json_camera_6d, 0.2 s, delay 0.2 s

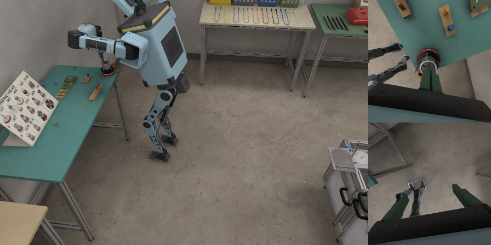R -405 -746 2386, 2 73 69, 34 -65 68, 110. L -628 -504 2159, 2 72 69, -71 -48 52, 2. Base. Camera 2107, -2 -72 -70
{"right": {"position": [-0.405, -0.746, 2.386], "rotation": [-0.940, -0.222, 0.259, 0.340, -0.649, 0.680], "gripper": 0.110}, "left": {"position": [-0.628, -0.504, 2.159], "rotation": [-0.702, 0.500, -0.508, -0.712, -0.477, 0.515], "gripper": 0.002}, "base": [0.000, 0.000, 0.000]}

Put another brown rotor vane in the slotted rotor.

{"right": {"position": [-0.405, -0.746, 2.386], "rotation": [-0.940, -0.222, 0.259, 0.340, -0.649, 0.680], "gripper": 0.110}, "left": {"position": [-0.626, -0.497, 2.166], "rotation": [-0.702, 0.500, -0.508, -0.713, -0.477, 0.515], "gripper": 0.000}, "base": [0.000, 0.000, 0.000]}
